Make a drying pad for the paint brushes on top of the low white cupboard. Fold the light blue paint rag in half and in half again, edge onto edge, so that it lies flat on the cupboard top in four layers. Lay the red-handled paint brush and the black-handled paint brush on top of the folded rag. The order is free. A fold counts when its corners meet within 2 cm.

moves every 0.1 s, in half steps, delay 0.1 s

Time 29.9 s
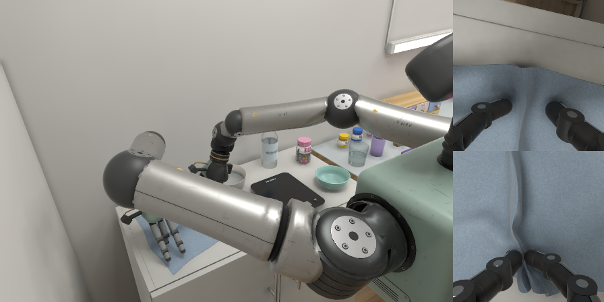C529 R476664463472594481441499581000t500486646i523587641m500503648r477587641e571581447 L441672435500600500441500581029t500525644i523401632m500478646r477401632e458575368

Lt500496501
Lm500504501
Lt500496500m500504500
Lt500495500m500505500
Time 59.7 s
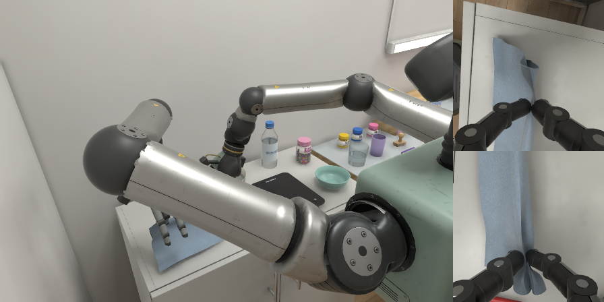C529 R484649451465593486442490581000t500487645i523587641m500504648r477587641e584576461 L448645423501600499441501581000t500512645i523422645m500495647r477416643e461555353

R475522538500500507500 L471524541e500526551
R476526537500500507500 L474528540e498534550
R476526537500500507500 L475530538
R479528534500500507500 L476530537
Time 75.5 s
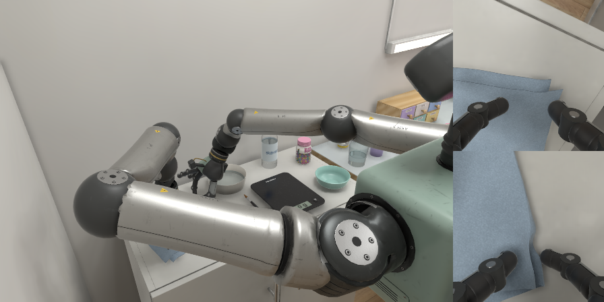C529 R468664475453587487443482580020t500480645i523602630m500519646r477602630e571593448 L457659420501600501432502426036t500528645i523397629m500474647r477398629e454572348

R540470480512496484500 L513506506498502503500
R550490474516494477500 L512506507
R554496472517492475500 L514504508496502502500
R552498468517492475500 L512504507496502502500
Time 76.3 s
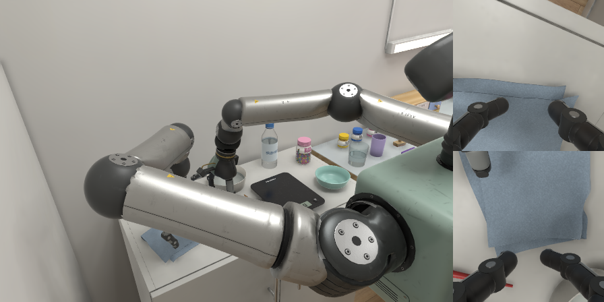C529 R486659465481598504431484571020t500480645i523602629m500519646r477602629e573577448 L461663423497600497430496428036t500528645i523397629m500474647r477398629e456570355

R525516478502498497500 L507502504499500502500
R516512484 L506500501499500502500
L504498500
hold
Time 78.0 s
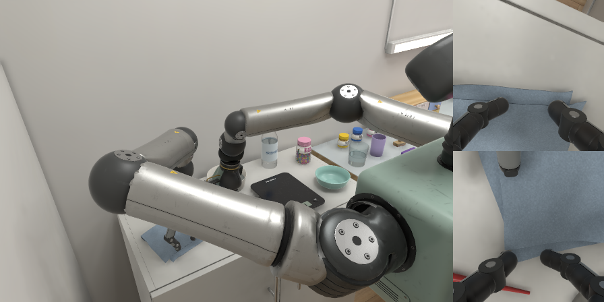C529 R489667462484599506430485570020t500480645i523602629m500519646r477602629e574579450 L462667424496600496430495429036t500528645i523397629m500474647r477398629e456570358

R504520498 L504518498
R505514499 L503514499
R504506500 L503508499
R503504499 L503504499
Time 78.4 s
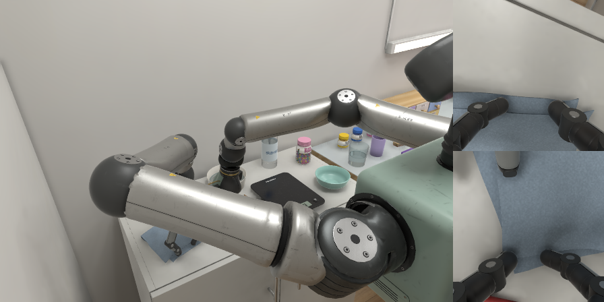C529 R489671462484599506430485570020t500481644i523602629m500519646r477602629e573582450 L462671424496600496430495429036t500528645i523397629m500474647r477398629e456572359

hold
Rt500499501
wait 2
L501502498
L501504498
R503502502t500498502
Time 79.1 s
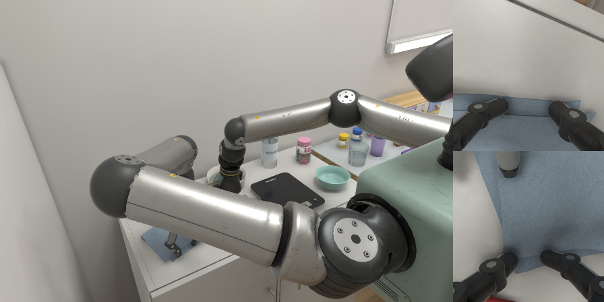C529 R489671462484599506430485570019t500481644i523602629m500519646r477602629e573582449 L462672424496600497430495429036t500528645i523397629m500474646r477398629e456572359

hold
R507502504 Lm500499501
R512504507
R514504511t500497501
R514504511
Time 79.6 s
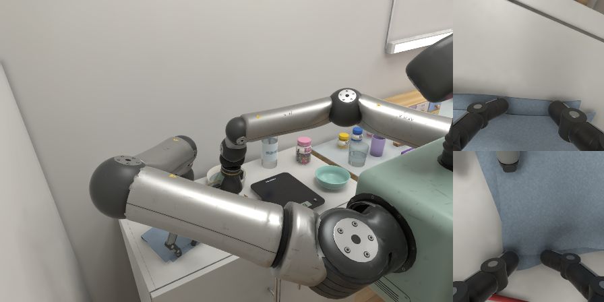C529 R490671463484599505430485570018t500482645i523602629m500519646r477602629e574582450 L462672424497600497430495429036t500528645i523397629m500474646r477398629e456573359

R514504511t500496501
R514504511
R513504510t500495501 Lm500499501
R511504509
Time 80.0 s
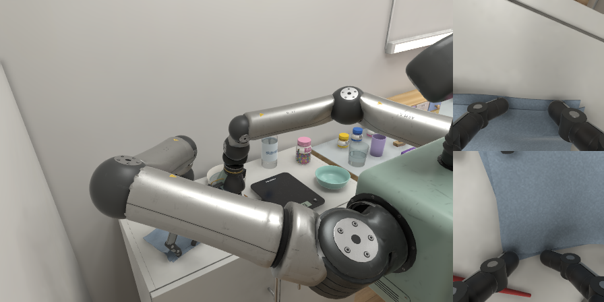C529 R492671465484599506430485570019t500482645i523602629m500519646r477602629e576582453 L462672424497600497430495429036t500528645i523397629m500474646r477398629e456573359

R510504506
Rt500495501
Lm500499502
hold
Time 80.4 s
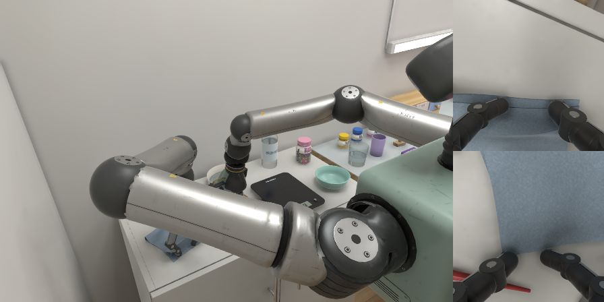C529 R493671466484599506430485570020t500481644i523602629m500519646r477602629e577582454 L462672424497600497430495429036t500528645i523397629m500474646r477398629e456573359

R506502501t500495502 L501504498
hold
Lm500498501
L501502498
L501492498
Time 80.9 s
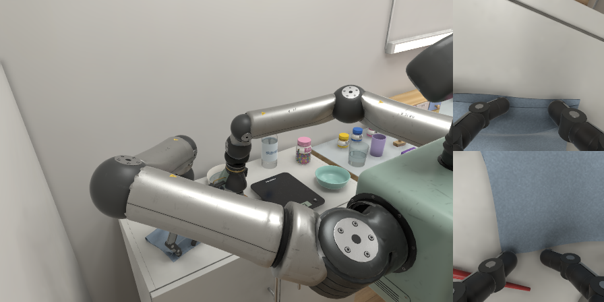C529 R493671467484599506430485570020t500480645i523602629m500519646r477602629e577582454 L462672424497600497430496429036t500528645i523397629m500475647r477398629e456573359

L501480498
R503500499 L503462499m500499500
R504494500 L503448499m500500499
R505476499 L503442499m500501499e508472498
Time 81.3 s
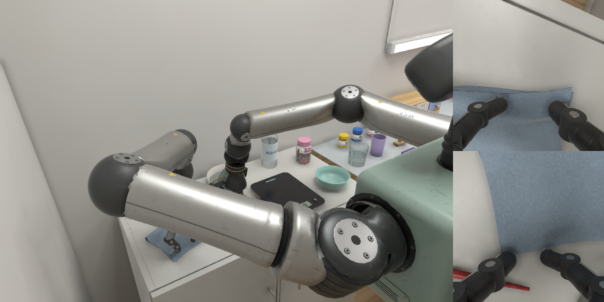C529 R493671467484599506430485570021t500479645i523602629m500519646r477602629e577581454 L462666424496600497430495429037t500528645i523397629m500473648r477398629e456571358

R503456499t500499500 L503442499e510468499
R506440501t500502499 L503446499e513464501
R510434506t500503499 L503452499e515464502
R514438508t500503499 L503460499e512472503
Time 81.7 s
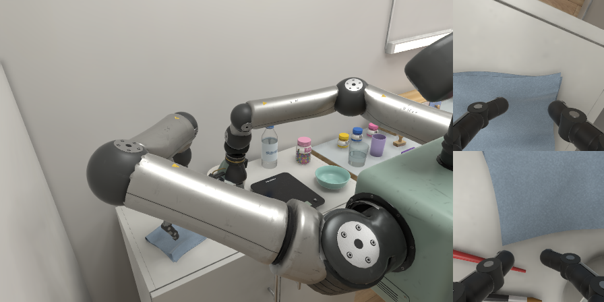C529 R493661467484599506430484570023t500478646i523602629m500519646r477602629e578577454 L462655424496600497430495429037t500528645i523397629m500473647r477398629e458564356

R514452508 L503472499
R509474505 L503486499
hold
R502498497
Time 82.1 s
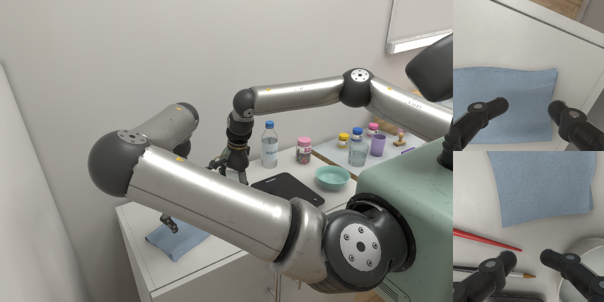C529 R495653469484599506430484570021t500480645i523602629m500519646r477602629e580571455 L462650424496600496430495429037t500528645i523397629m500473647r477398629e460560356

hold
hold
R504498500
R514490504 Lt500503500m500497500
R534476509 Lt500507500m500494500
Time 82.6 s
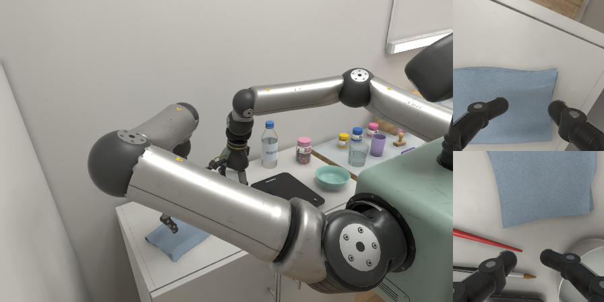C529 R495653469484599506430485570021t500480645i523602629m500519646r477602629e580571454 L462650424496600496430495429037t500528645i523397629m500473647r477398629e460560356

R556462515e550466533 L502498504t500508500m500493500
R574450521 L504500512501498498500
R583444525 L505506526502496497500m500497500
R586448524501496498500e576456529 L503510542504496498500
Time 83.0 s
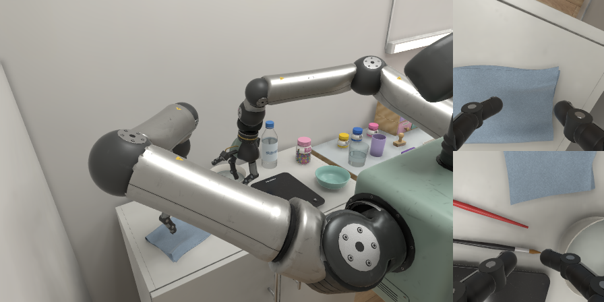C529 R506646472484598506430484570021t500480645i523602629m500519646r477602629e592564462 L462650425497600497430496428049t500534645i523397629m500467647r477398629e460560357

R589454526502492497500e577448519 L502514555505494496500
R592462525502490497500e576458518 L503518565505492496500
R595470525503486495500e577472519 L504524568505494496500
R598478527504482493500e575468510 L505530569
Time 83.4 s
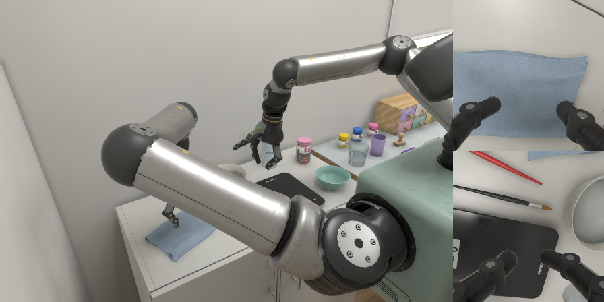C529 R524636478485599507427484566021t500480645i523602629m500519646r477602629e610554467 L462653437500600499434500425052t500536645i523397629m500466647r477398629e462562366

R599482525505478491500e574462500 L505540557
R599484522504478493500e573470499 L505548538
R599484522504478493500e574482500 L503552518
R599484525505478491500e574488500 L501546505
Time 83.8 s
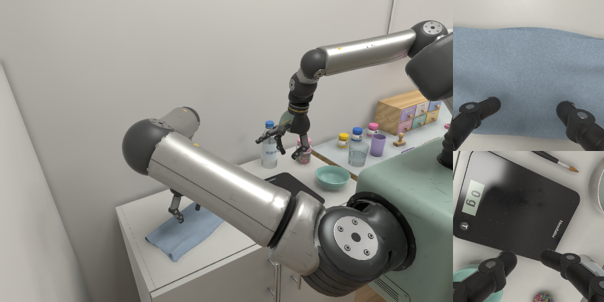C529 R545632483488599509417485553021t500480645i523602629m500519646r477602629e628547469 L463662449501600500435501424052t500536645i523397629m500466647r477398629e465566379

R593486523505480491500e568490499 L500534500
R584488520504482493500e559492496 L501522498
R568490515503486495500 L501516498
R553492513503490495500 L501512498
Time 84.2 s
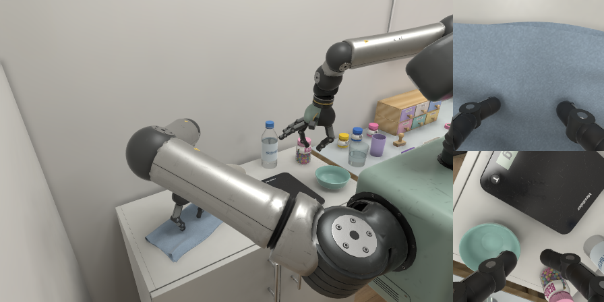C529 R565629489492599511409488539021t500480645i523602629m500519646r477602629e644544468 L463671450501600500434501424052t500536645i523397629m500466647r477398629e464571381

R533494508502492497500 L503506499
R512496503 L501506498
hold
hold
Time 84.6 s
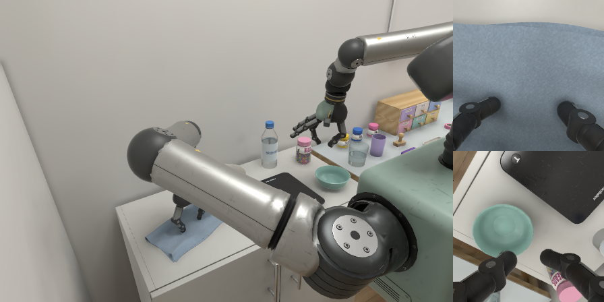C529 R573628491493599512406489533021t500480645i523602629m500519646r477602629e651544467 L463672451501600500435501424052t500536645i523397629m500466647r477398629e464572381

R501500498 Lm500499500
Lt500497500m500504500
L501506498t500495500m500505500
L501506498500500500500m500505500
Lt500495500m500505500
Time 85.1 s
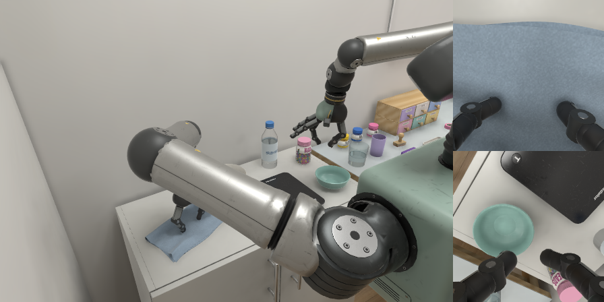C529 R573628491493599512406489534021t500480645i523602629m500519646r477602629e650544467 L463672451500600500435500424050t500535645i523397629m500468647r477398629e464572381

Lt500495500m500505500
Lt500495500m500505500
Lt500495500m500505500
Lt500495500m500505500
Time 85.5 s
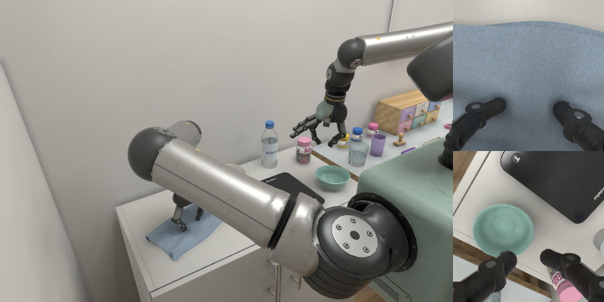C529 R573628491493599512406489534021t500480645i523602629m500519646r477602629e650544467 L463672451500600500435500424042t500532645i523397629m500472647r477398629e465572382

Lt500495500m500505500
Lt500495500m500505500
Lt500495500m500505500
Lt500495500m500505500
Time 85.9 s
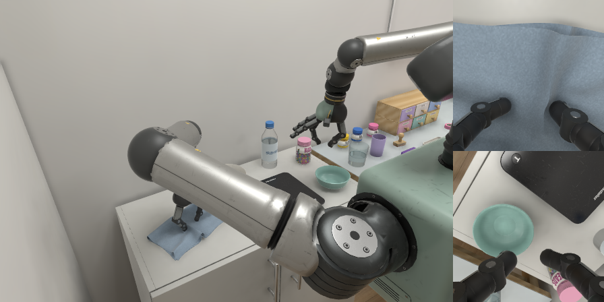C529 R573628491493599512406489534021t500480645i523602629m500519646r477602629e650544467 L463672451500600500435500424034t500528645i523397629m500477647r477398629e465571382

Lt500495500m500505500
Lt500495500m500505500
Lm500505500
Lt500496500m500505500
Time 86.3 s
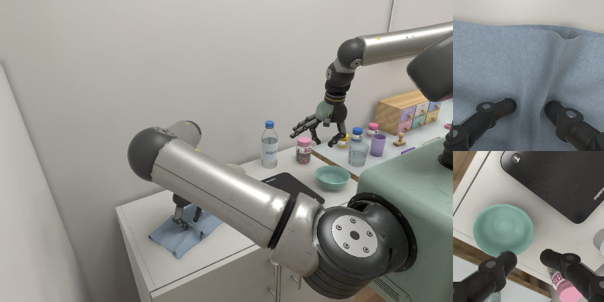C529 R573628491493599512406489534021t500480645i523602629m500519646r477602629e650544467 L463672451500600500435500424024t500524645i523397629m500482647r477398629e464571381

Lt500496500m500505500
Lt500496500m500505500
Lt500496500m500505500
Lt500496500m500505500
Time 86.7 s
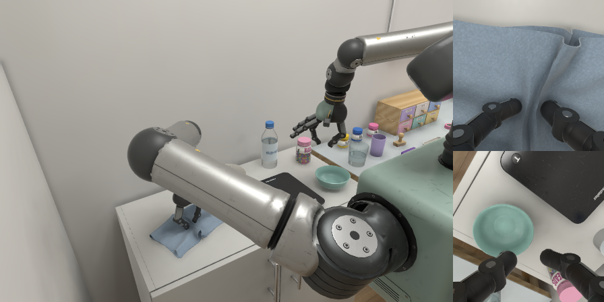C529 R573628491493599512406489534021t500480645i523602629m500519646r477602629e650544467 L463672451500600500435500424015t500520644i523397629m500487646r477398629e464572381

Lm500504500
Lt500497500m500504500
Lt500497500m500505500
Lt500496501
L502502497m500501500
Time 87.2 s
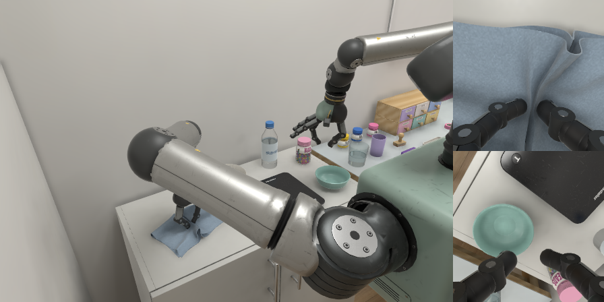C529 R573628491493599512406489534021t500480645i523602629m500519646r477602629e650544467 L463672451500600500435500424008t500517645i523397629m500491647r477398629e464572381

L500496496t500497499i500501501m500505498
L500484496t500494497i500505504m500512495r500504503
L502472497t500491496i500506505m500516493r500506505
L503466499i500506505r500506505
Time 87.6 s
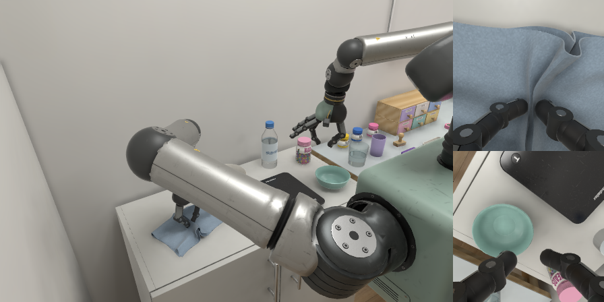C529 R573628491493599512406490534021t500480645i523602629m500519646r477602629e650544467 L463670451501600500435500424005t500515645i523400631m500493647r477400631e464571381

L503470499i500506505r500506505
L503478499i500506505r500507505
Li500507505r500507504
Li500507504r500507504
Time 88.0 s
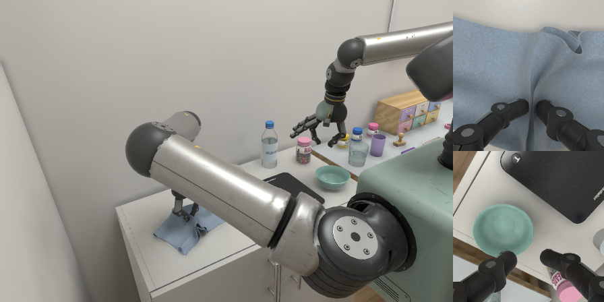C529 R573628491493599512406489534021t500480645i523602629m500519646r477602629e651544467 L463664451501600500435501424004t500515645i523407637m500493647r477407637e465568380

Li500506504r500507504
Li500506504r500506504
Li500506504r500506503
L501498498i500503502r500506503
